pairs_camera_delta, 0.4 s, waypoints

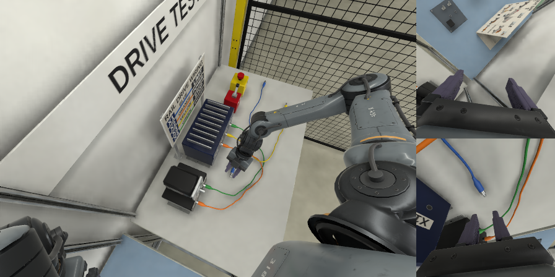R 108 154 806, -28 70 66, 77 57 -29, 32. L -258 283 305, -25 75 61, -92 1 -39, 94. Base. Head -46 63. Camera 877, 0 -45 -89

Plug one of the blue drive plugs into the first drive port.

R: position x=+22 y=-37 z=+21 rotation rx=-0.1 ry=-7.3 rz=-14.9 grip=-1 | L: position x=+0 y=-1 z=-1 | base forward=+0 left=+0 turn_left=+0.0 | head pan=+0.8 tilt=+0.1
